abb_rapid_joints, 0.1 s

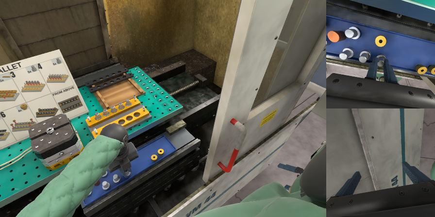R joints -28 53 -54 113 -69 -50 16, 240 -275 725, 81 8 -58, -57 -10 -81, 110. L joints 21 59 -54 116 51 -79 54, 541 342 882, 0 0 -100, 8 -100 0, 16. Torso joints 931. Base. Camera 135 370 1568, 64 -32 -70, -49 -87 -4
T_ROB_R: MoveAbsJ [-28.2,52.6,-54.3,113.0,-68.5,-50.3,16.2], vmax, fine, tool0;
T_ROB_R: g_MoveTo 110.0;
T_ROB_L: MoveAbsJ [21.3,59.3,-54.1,115.9,51.0,-79.4,54.3], vmax, fine, tool0;
T_ROB_L: g_MoveTo 16.4;
Set_torso [931.0];
Set_base [0.0,0.0,0.0];

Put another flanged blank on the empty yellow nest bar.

T_ROB_L: MoveAbsJ [21.4,59.5,-54.0,116.1,51.2,-79.6,54.3], vmax, fine, tool0;
T_ROB_L: g_MoveTo 0.4;
